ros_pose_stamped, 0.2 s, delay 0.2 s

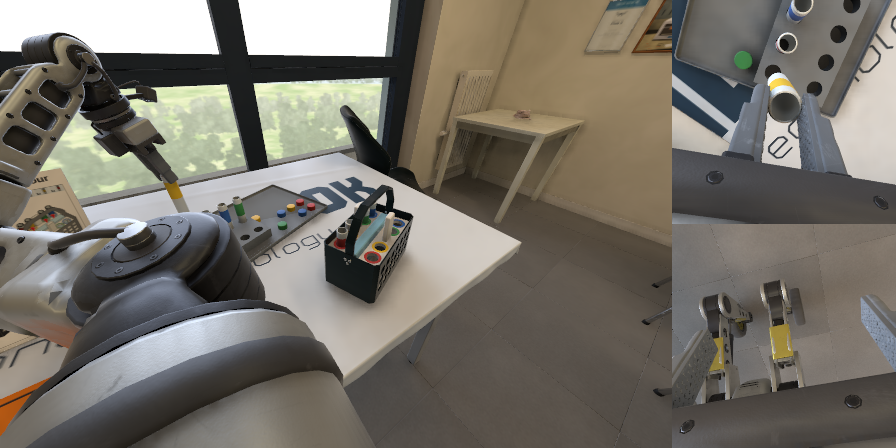R 351 -198 1047, 0 0 -100, 0 -100 0, 110. L 15 657 989, 23 14 -96, 52 -85 0, 23. Base. Head 58 36. Camera 86 74 1189, 43 69 -59, 85 -53 0
right_pose: {position: {x: 0.3509, y: -0.1983, z: 1.0472}, orientation: {x: 1.000, y: 0.000, z: 0.000, w: 0.000}}
right_gripper: {position: 0.1100}
left_pose: {position: {x: 0.0147, y: 0.6570, z: 0.9886}, orientation: {x: -0.953, y: -0.269, z: -0.134, w: 0.037}}
left_gripper: {position: 0.0227}
base: {forward: 0.0000, left: 0.0000, turn_left: 0.000}
head: {pan: 1.012, tilt: 0.627}

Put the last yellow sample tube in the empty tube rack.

right_pose: {position: {x: 0.3509, y: -0.1982, z: 1.0470}, orientation: {x: 1.000, y: 0.000, z: 0.000, w: 0.000}}
left_pose: {position: {x: 0.0529, y: 0.6384, z: 1.0222}, orientation: {x: -0.942, y: -0.307, z: -0.131, w: 0.043}}
left_gripper: {position: 0.0000}
head: {pan: 1.010, tilt: 0.627}
